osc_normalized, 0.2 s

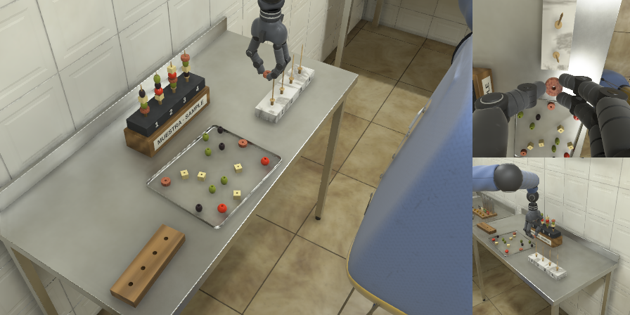R 691 -418 194, 1 0 -100, -100 -7 -1, 16, tips 0 -19 177, 15 20 178, -15 19 178. Base. Camera 46 667 1070, 41 -58 -71, -82 -58 0

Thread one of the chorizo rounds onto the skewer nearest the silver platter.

[-0.023, -0.102, 0.041, 0.000, 0.000, 0.000, 0.98, 0.000, 0.000, 0.000, 0.000, 0.000, 0.000, 0.000, 0.000, 0.000, 0.000, 0.000, 0.000]
